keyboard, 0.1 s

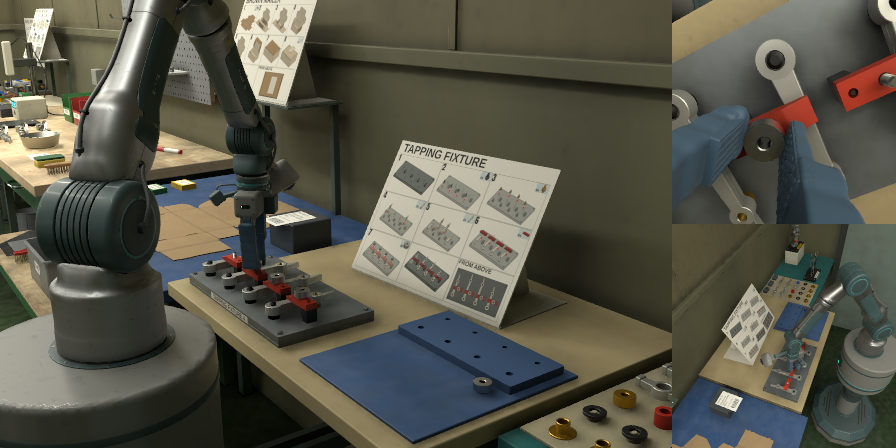R -170 492 1446, -1 100 0, 16 1 99, 27. Base. Camera 560, -1 28 96, 100 3 0

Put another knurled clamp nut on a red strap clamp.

> d2 s1 e12 x27
